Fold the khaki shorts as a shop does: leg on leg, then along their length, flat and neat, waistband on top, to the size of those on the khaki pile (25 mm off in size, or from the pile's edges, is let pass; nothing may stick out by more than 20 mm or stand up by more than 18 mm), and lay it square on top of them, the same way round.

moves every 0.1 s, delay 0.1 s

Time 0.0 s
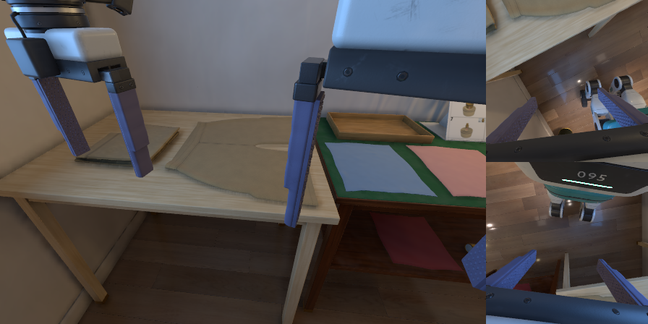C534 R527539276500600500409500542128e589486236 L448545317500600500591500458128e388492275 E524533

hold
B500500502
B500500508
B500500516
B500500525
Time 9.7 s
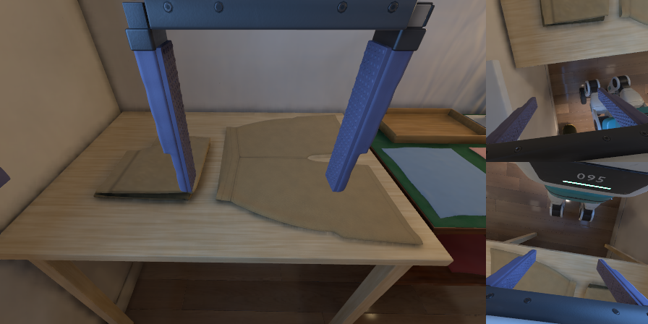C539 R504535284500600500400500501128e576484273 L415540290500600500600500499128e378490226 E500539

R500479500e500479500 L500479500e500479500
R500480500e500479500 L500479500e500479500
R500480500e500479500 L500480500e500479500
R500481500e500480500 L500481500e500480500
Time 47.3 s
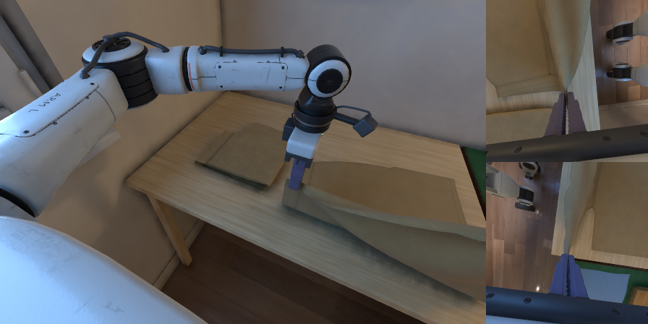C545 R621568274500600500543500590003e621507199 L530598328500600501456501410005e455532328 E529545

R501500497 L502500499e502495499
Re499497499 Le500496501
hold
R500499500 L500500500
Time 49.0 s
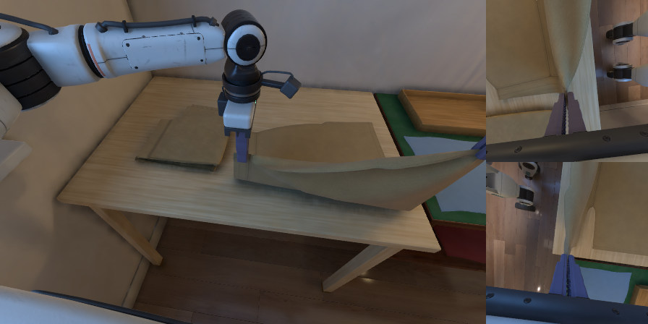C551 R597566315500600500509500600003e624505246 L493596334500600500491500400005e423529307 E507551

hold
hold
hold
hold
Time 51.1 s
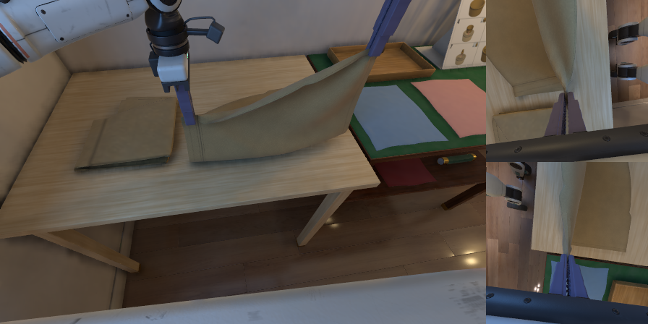C555 R571559365500600499486501599003e592503294 L467592347500600497514497401005e416527293 E494554

hold
hold
hold
hold
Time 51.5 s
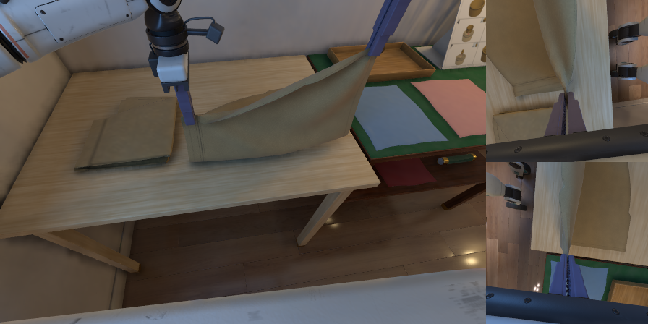C555 R571559365500600499486501599003e592503294 L467592347500600497514497401005e416527293 E494554

hold
R501500499 L500500499
R501500498 L501500498 B502500500
R501499496 L501500497 B503500500
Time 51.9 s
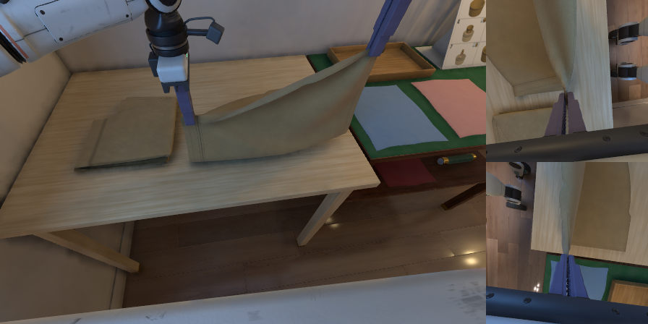C555 R571559365500600499486501599003e593503294 L467592346500600498514498401005e416527293 E494554

R501500496 L501500497 B504500501
R500500495 L500500495 B505500501
R500500493 L500500493 B507500501
R502500492e507495494 L501500493 B508500501
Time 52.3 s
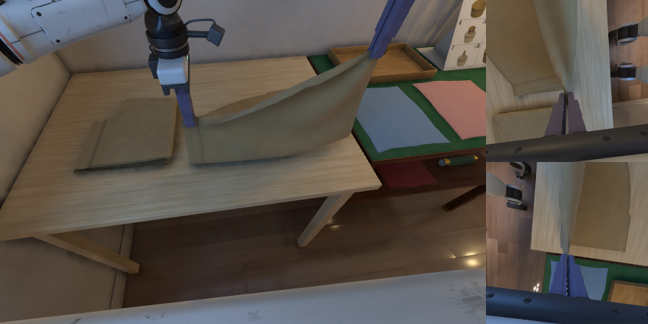C555 R571559363500600499486501599003e595502293 L467592344500600498514498401005e415527292 E494554

R503500492 L502500492 B508500501
R502499490 L502500491 B509500501
R502499489 L502499490500501500500 B510500501
R502500489 L502500489e495495498 B511500502
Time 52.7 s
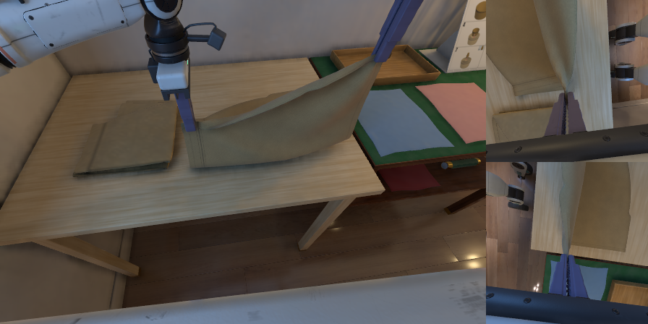C555 R572559359500600500486500599003e599501289 L468592341500600498514498401005e413527291 E494554

R503500487 L502500488e495496498 B512500502
R503499486 L502500487 B513500502
R503500486 L503500487 B514500501
R503500485 L503500487 B514500502
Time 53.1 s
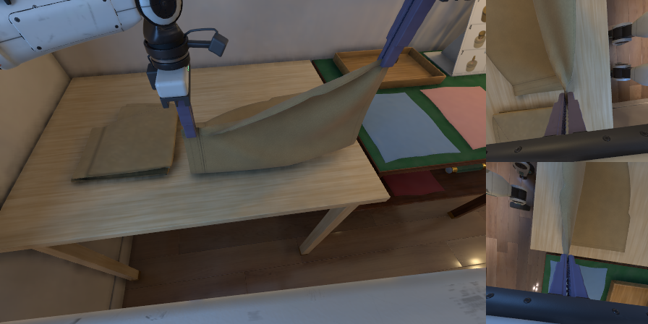C555 R573559353500600500486500599003e604500285 L469592335500600498514498401005e410526290 E494554

R504500484500501500500 L503500486499501500500 B515500502
R503499483 L502500485 B515500502
R503500484 L503500484 B516500502
R504500483 L503500484 B516500502
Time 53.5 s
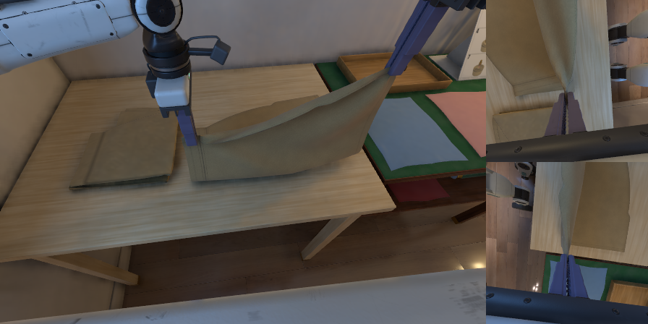C555 R574559346500600500487500599003e610501280 L470592329500600498513498401005e408526289 E494554

R504500483499501500500 L503500484 B516500502
R504499483 L503500484 B516500502
R503499482 L503500484500501500500 B517500502
R503500482e510500488 L503500484 B517500502
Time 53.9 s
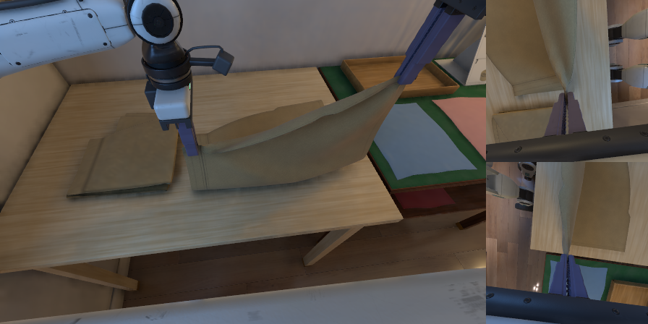C555 R576559338500600500488500599003e615502275 L472592322500600498512498401005e406527288 E494554

R503500482 L503500484 B517500502
R504500482 L503499483 B517500503
R504499483 L503499484499501500500 B516500503
R503499483499501500500 L503500485e499495499 B516500502
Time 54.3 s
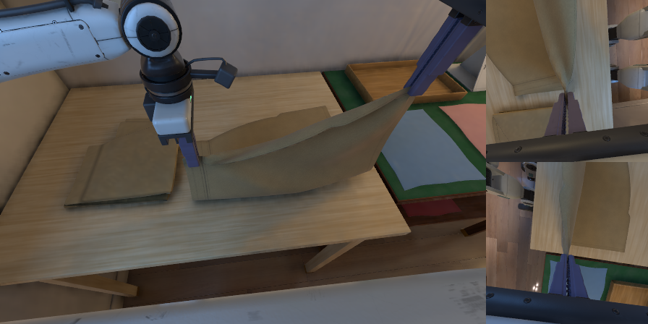C555 R578559330500600500488500599003e620503269 L473592315500600498512498401005e404527287 E494554

R503499482 L503500484e499495499 B516500502
R504500483 L503500485e498499499 B516500502
R504500484 L503500486 B515500502
R503500485500501500500 L503500486500501500500 B514500502
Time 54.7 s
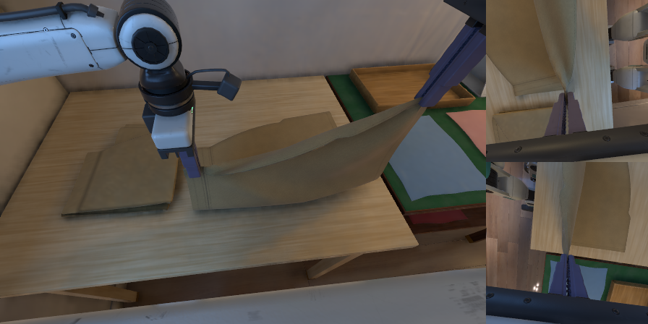C555 R579559323500600499489501599003e624505264 L474592308500600497511497401005e403526286 E494554

R503500485 L502500486 B513500502
R503500485 L502500487 B513500501
R502500487 L502500488 B513500501
R502500488 L502500489 B512500502
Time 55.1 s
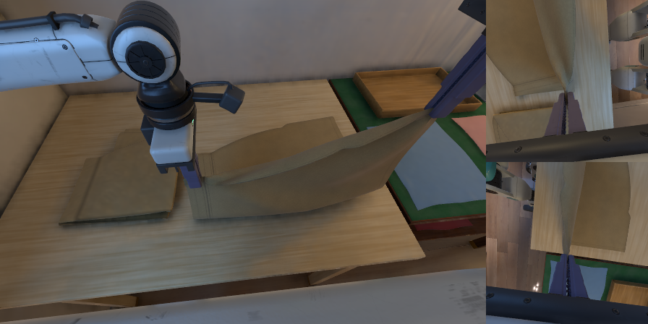C555 R580559316500600500490500599003e627508260 L476592302500600498510498401005e402526286 E494554

R502499489 L502500489 B511500502
R502499489 L502500490 B509500501
R502499490 L502500492499501500500 B508500501
R502500491 L502500492 B508500501
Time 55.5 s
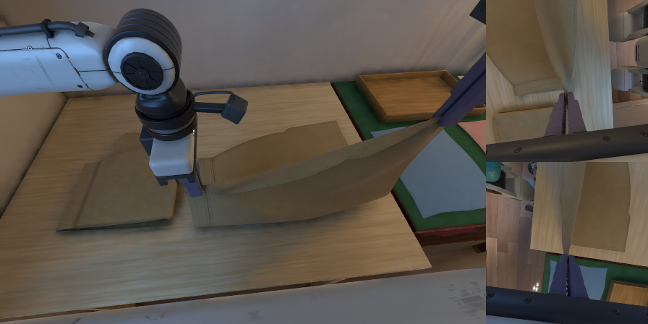C555 R581559311500600500490500599003e629511257 L476592298500600498510498401005e402526286 E494554

R502500493 L501500493 B507500501
R501500494 L501500495 B506500501
R501500495500501500500 L501499496 B505500501
R502500496 L501499497 B503500500
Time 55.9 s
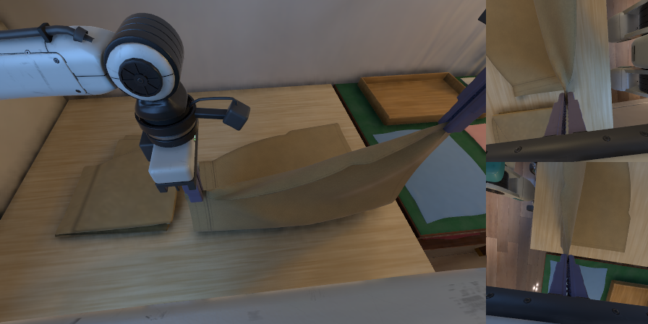C555 R581559308500600500490500599003e630512255 L477592295500600497509497400005e402526287 E494554

L501500498 B502500500
R500499498
hold
hold
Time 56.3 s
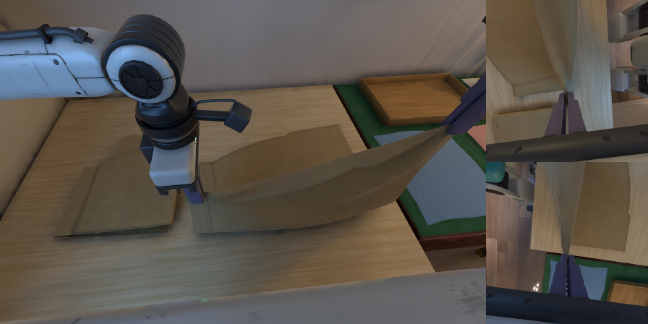C555 R582559307500600500491500600003e631513255 L477592294500600497509497400005e403526287 E494554

hold
hold
hold
hold
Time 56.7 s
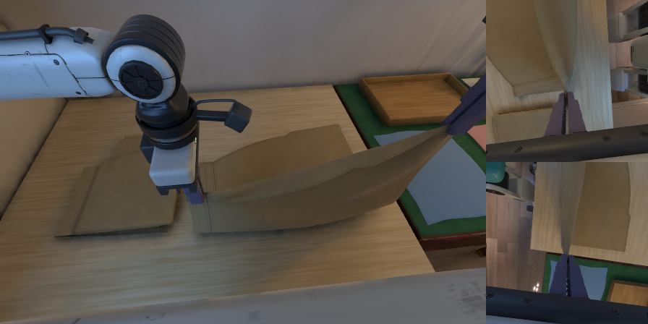C555 R582559307500600500491500600003e631513255 L477592294500600497509497400005e403526287 E494554

hold
hold
hold
hold
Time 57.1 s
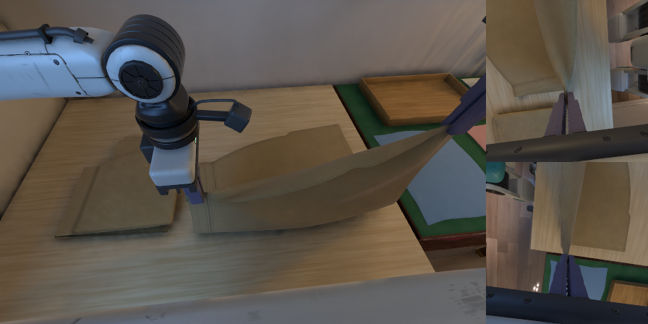C555 R582559307500600500491500600003e631513255 L477592294500600497509497401005e403526287 E494554

hold
hold
hold
hold
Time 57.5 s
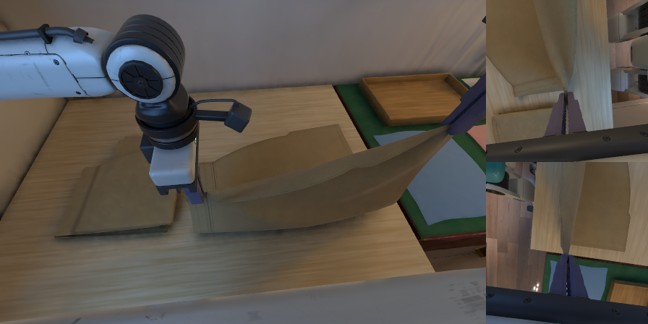C555 R582559307500600500491500600003e631513255 L477592294500600497509497401005e403526287 E494554

hold
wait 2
R500501503 L500500501
R499502506499500500500 L500501503499501500500
R498503510497500500500 L499501505497501500500
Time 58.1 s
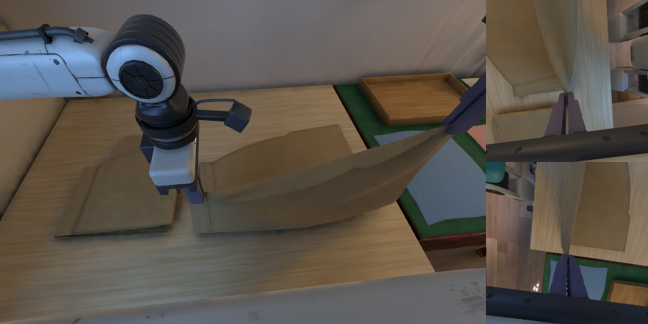C555 R582559308500600500491500600003e631513255 L477592295500600497509497400005e403526287 E494554

R497504513496501499500 L499502507496500500500
R497506516495500499500 L499503509496500499500
R497508519495500499500 L498504510496500499500
R496511521494500499500 L498505512495500500500
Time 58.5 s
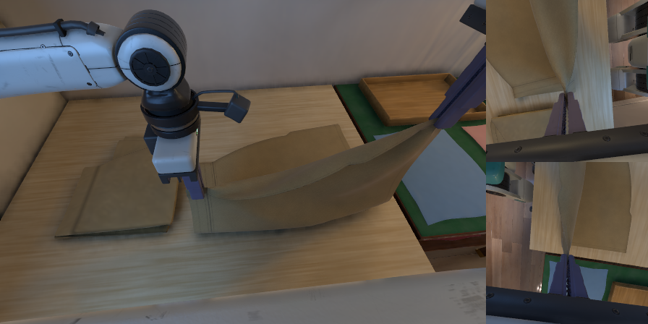C555 R581561313501600493491507599003e627509261 L477593298501600491509491401005e403528288 E494554

R496514522493500500500 L499507513494500500500
R496516523493500500500 L499508513493500499500
R496518523493500499500 L499508512493500499500
R495519522493500499500e476498529 L498509512493500499500
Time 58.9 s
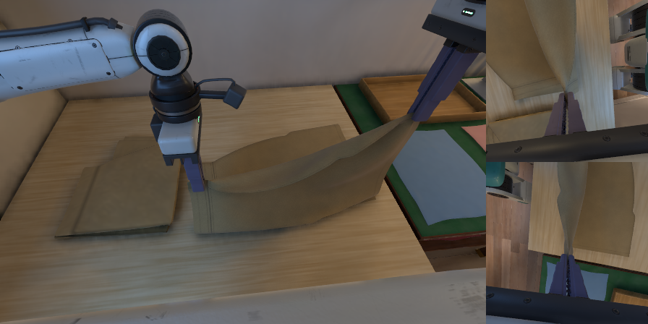C555 R579567323501598482491518598003e620507272 L476596303502598482509482402005e405531289 E494554

R496520521492500499500e475500527 L498510512493500499500
R496520521492500499500 L499510511493500499500
R496520520493500499500 L499510511493500500500
R497520520495500499500 L499510511493500500500
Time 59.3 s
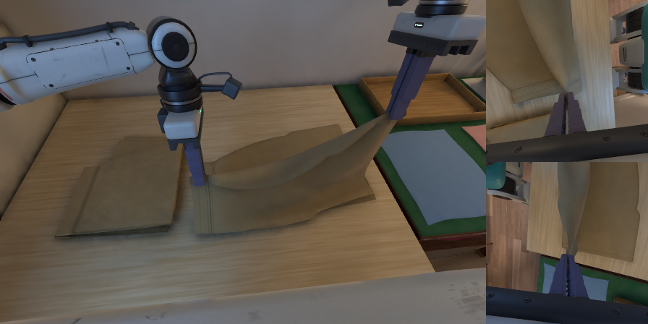C555 R577576333503595470492531595003e608507286 L476600308503596471508471405005e409534290 E494554

R498520519497500499500 L498509511493500499500
R497519519 L498509511493500499500
R497517520501500500500 L499509511493500500500
R497517521502500500500 L499508511495500500500
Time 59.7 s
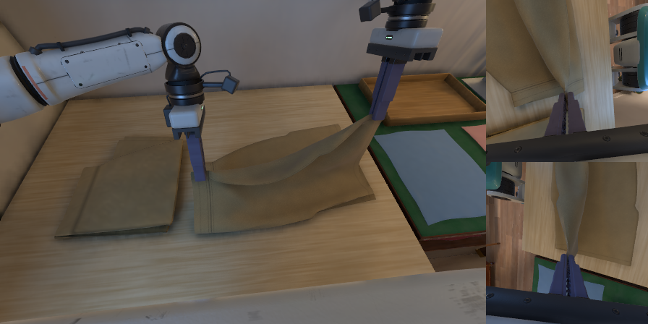C555 R576585341503593464492537593003e598513295 L475604313504592460508460409005e415538292 E494554

R498518521503500500500 L499508512
R498518522504500500500 L498508512500500500500
R498518523505500500500 L498509512
R498519524506500500500 L499509513499500500500
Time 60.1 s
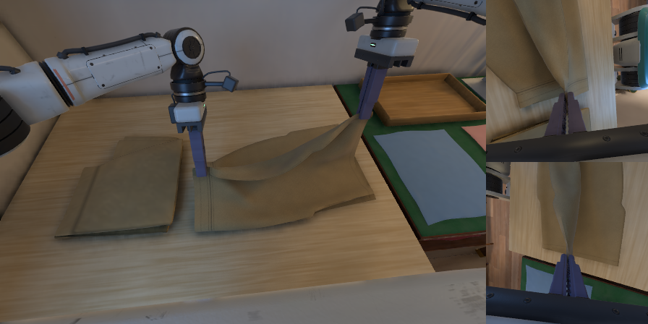C555 R575593351503594467492534594003e590519301 L475608318504590456508456411005e421540294 E494554

R498520524506500501500 L498510513
R498521523506499501500 L498510512
R499522522506499500500 L498511512500500500500
R499523521507500500500 L499512511499500500500
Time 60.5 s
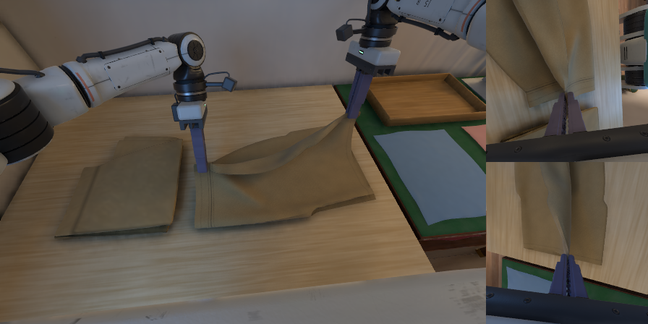C555 R574602361502597474491526596003e582526304 L474613324504589455508455411005e427543295 E494554

R499525520507500500500 L499512510
R500525517506500500500 L499512509
R500525514505500500500 L499512508500500500500
R500523512505500500500 L499512507499500500500
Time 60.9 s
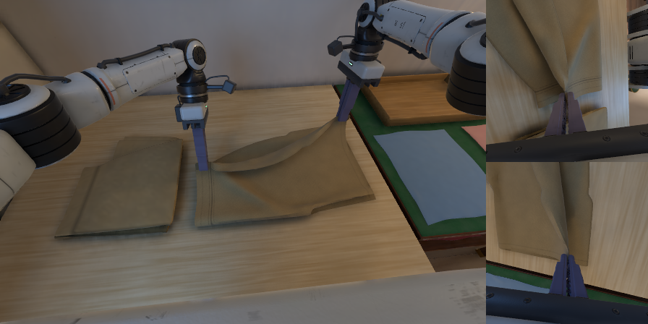C555 R573612369502599483491517598003e574535306 L473618328504589454508454412005e434545295 E494554

R500522509505500501500 L499511505
R501518506504500501500 L500509503
R501515504503500500500 L500507502500500500500
R500511503503500500500 L500505501
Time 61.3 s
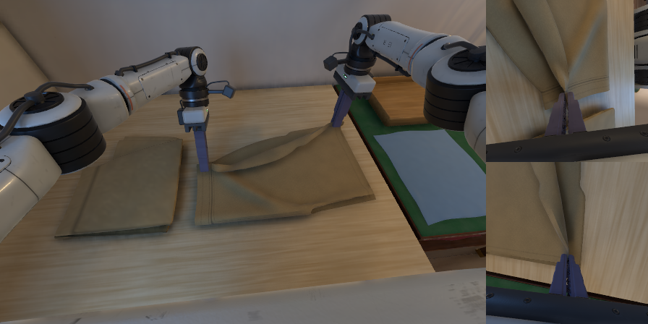C555 R574622373501599489491511599003e572541306 L473623331504588453508453412005e442548295 E494554

R500508502 L500504501
hold
hold
hold
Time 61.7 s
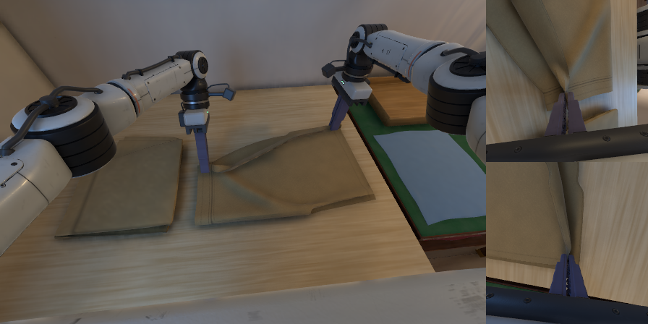C555 R574625373501600492491508599003e573542306 L473624331504588453508453412005e444548294 E494554

L500500500499500500500
hold
hold
hold
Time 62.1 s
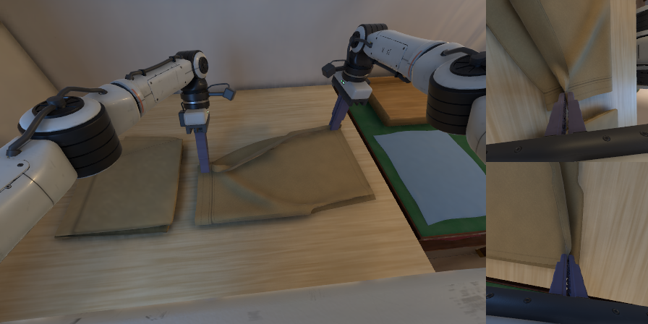C555 R574625373501600492491508599003e573542306 L473624331504588452508452413005e446549294 E494554

hold
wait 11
R502500499 L500500499
R504500497
R505500497 L500499499
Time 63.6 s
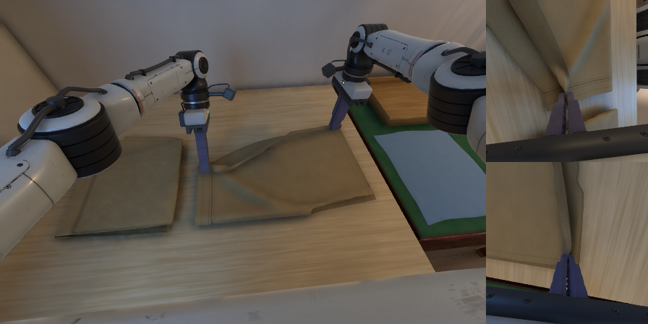C555 R574625373501600492491508599003e574541306 L473625331504588452508452413005e446549294 E494554

R505500497
R503500497 L499500499
R503500498500500500504 L500500499500500500509
L500500500501500500500
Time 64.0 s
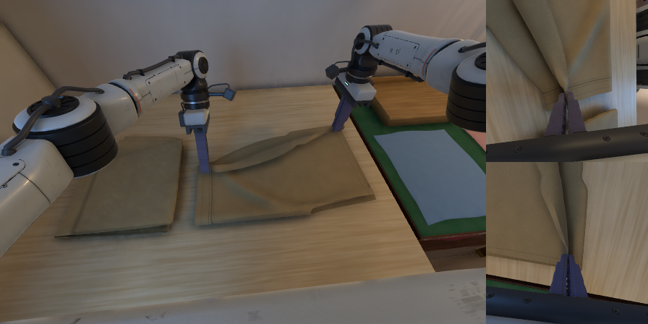C555 R576625372501600492491508599003e579539305 L473624331504588452508452413005e445549294 E494554

R500500500500500500508 L500500500502500500510
L499499500502500500505
R499500500500500500506 L500499500502500500500
R500499500501500500500 L500499501503500501500
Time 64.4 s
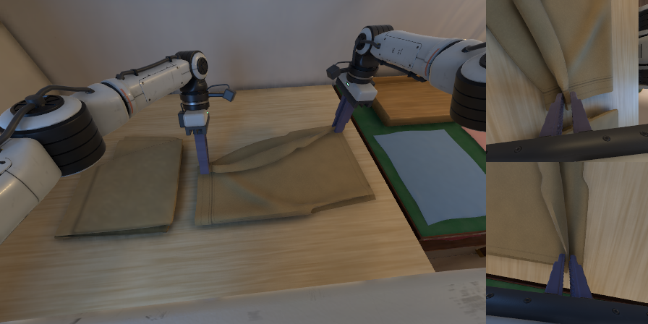C555 R576625372501600492491508599011e580539304 L473624331504589454508454411015e440548295 E494554

R500499501501500500508 L500498501503500501510e488493500
R500498502502500500500 L499497501503500500500
R499498502503500500509 L500497502504500500523
R500497502504500500500 L500497503504500500500
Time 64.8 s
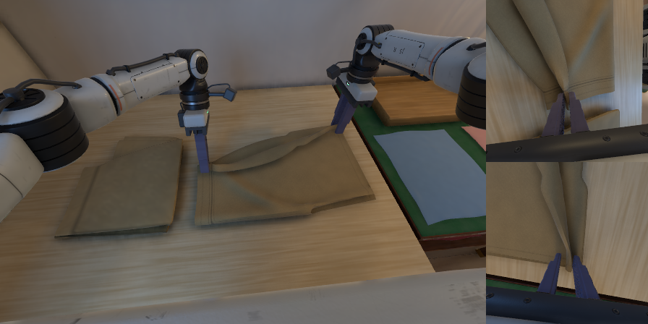C555 R576625372501600494491506599025e582538304 L473623331503591459508459409010e435546295 E494554

R500497502503500501506 L500496503504500500530
R500497503503500501500 L500496503504500500500
R500496503503500500500e506490498 L500495504504500500500
R500494503 L499493505505500501500
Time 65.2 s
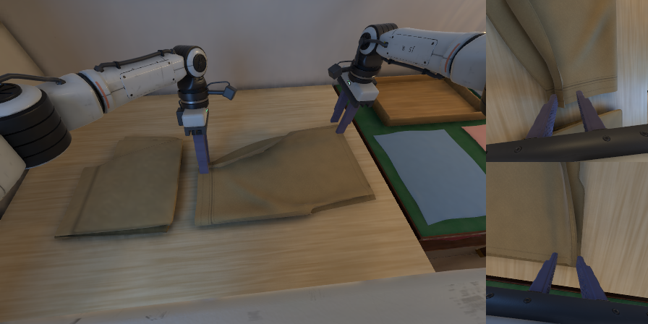C555 R576624373500600499491501600040e587535303 L473622333503594465508465407040e430544295 E494554

R499491504500500500503 L499492505506500501500
R499489504 L499491505506500500500
R498487504 L500489506506500500504
R498486504 L500488505506500501500
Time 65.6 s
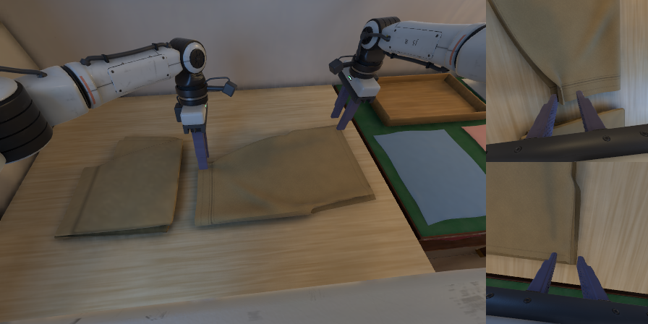C555 R576620375500600500491500600043e586532303 L473618335502596473508473404040e426541295 E494554

R499486502 L500488503506500501500
R499487500 L500488503506500500500
R498487499500500500503 L501487502506500500500
R498486498 L503487501506500500500
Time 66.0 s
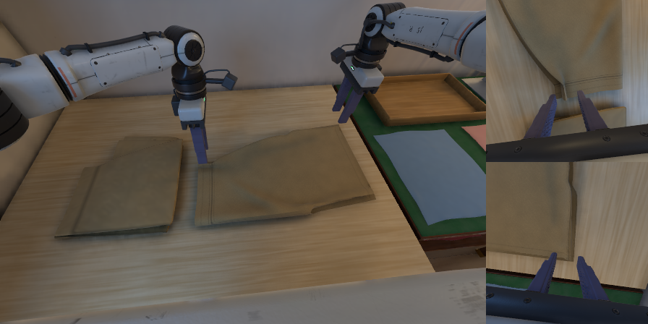C555 R575614376500600500491500600043e585529303 L473613337501598483509482402044e421537294 E494554

R497485496500500500504 L505486501506500500500
R496484495 L506485501506500501500
R496484494500500500505 L506485500506500501504
R496484494 L507485499506500501500e496487500
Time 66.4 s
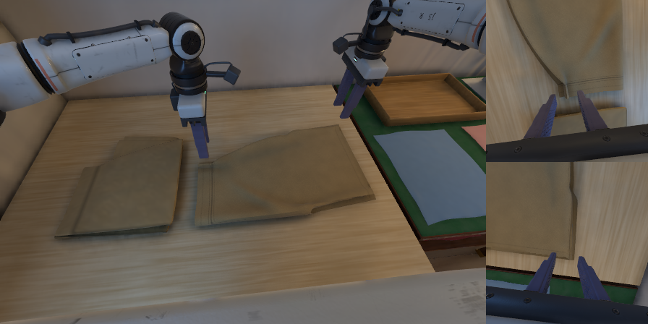C555 R574607374500600500491500600047e588525302 L475607337500600492509492401044e418534293 E494554

R496485493 L507486498506500501500
R498491495 L505491499
L502497500
hold
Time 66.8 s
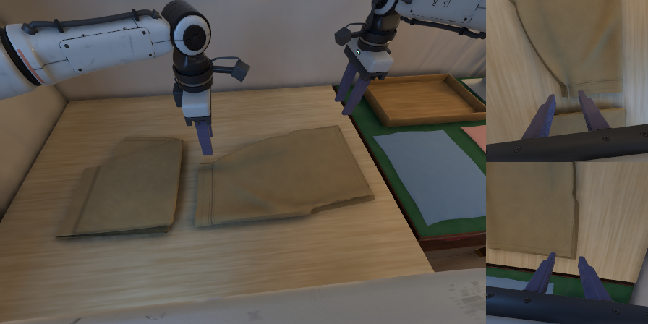C555 R572602372500600501491499600048e591521300 L477602337499600500509500400048e417530293 E494554

hold
hold
hold
L499507494498500499492
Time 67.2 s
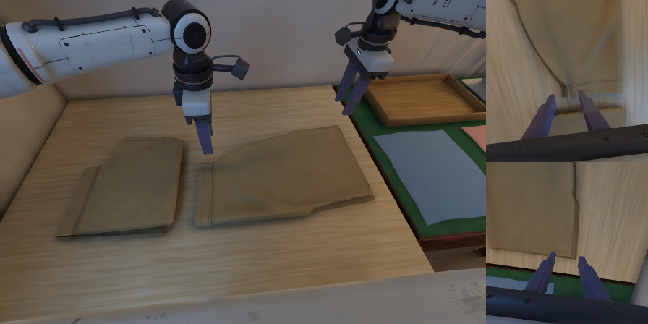C555 R572602372500600500491500600048e591521300 L477602337499600500509500400048e417530293 E494554

L497513489496500499484
L496514488495500499500
L497514489494500499475
L498513490494500500500
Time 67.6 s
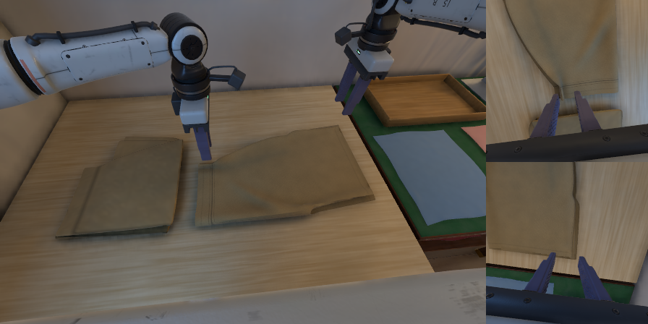C555 R572602372500600500491500600048e591521300 L476607332501600494509494401024e415533293 E494554

L498513492494500500492
L498513494495500499500
L497513494495500499493
L497512495495500499500
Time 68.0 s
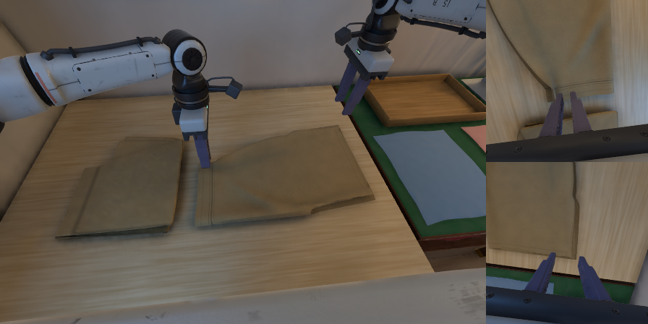C555 R572602372500600500491500600048e591521300 L475613329502599485509485401007e416537293 E494554

L499512496494500499493
L499511498494500500500
L499511499496500500500
L498512501498500500500
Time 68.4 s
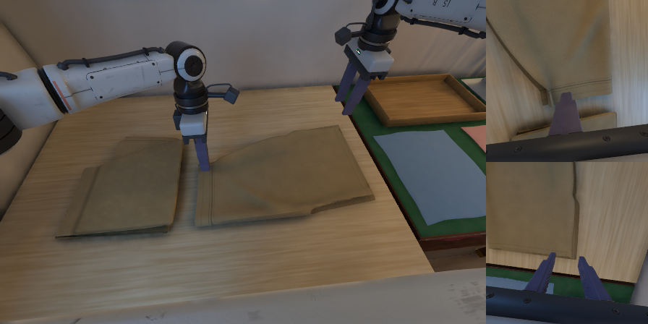C555 R572602372500600500491500600048e591521300 L474618328502597477509477403000e418541293 E494554

L498512503
L498511506
L498511508
L499509508
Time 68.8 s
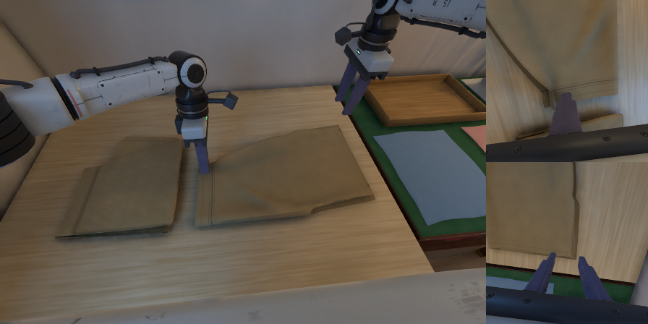C555 R572602372500600500491500600048e591521300 L473623329502597476509475403000e420544293 E494554

L500507508
L500505508
L499504508
L499503508
